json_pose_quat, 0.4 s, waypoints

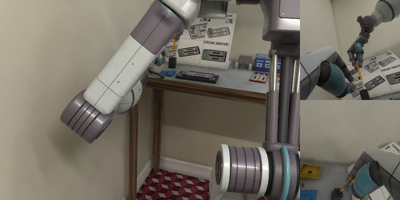R 744 315 983, -6 11 -99, 60 80 5, 0, tips 22 46 153, 25 67 155, 9 56 78. L 608 361 907, 88 -31 -36, -41 -10 -91, 0, tips 22 -45 154, 25 -71 155, 9 -55 93. Base. Camera -817 214 1254, 92 13 -37, 15 -99 3
{"right": {"position": [0.744, 0.315, 0.983], "rotation": [0.044, -0.314, -0.947, -0.043], "gripper": 0.000, "thumb": [0.022, 0.046, 0.153], "index": [0.025, 0.067, 0.155], "middle": [0.009, 0.056, 0.078]}, "left": {"position": [0.608, 0.361, 0.907], "rotation": [0.270, -0.552, 0.613, -0.498], "gripper": 0.000, "thumb": [0.022, -0.045, 0.154], "index": [0.025, -0.071, 0.155], "middle": [0.009, -0.055, 0.093]}, "base": [0.000, 0.000, 0.000]}

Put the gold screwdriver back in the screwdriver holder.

{"right": {"position": [0.750, 0.320, 0.975], "rotation": [0.044, -0.320, -0.945, -0.043], "thumb": [0.025, 0.064, 0.147], "index": [0.028, 0.049, 0.147], "middle": [0.009, 0.056, 0.079]}, "left": {"gripper": 0.001, "index": [0.024, -0.071, 0.156]}}
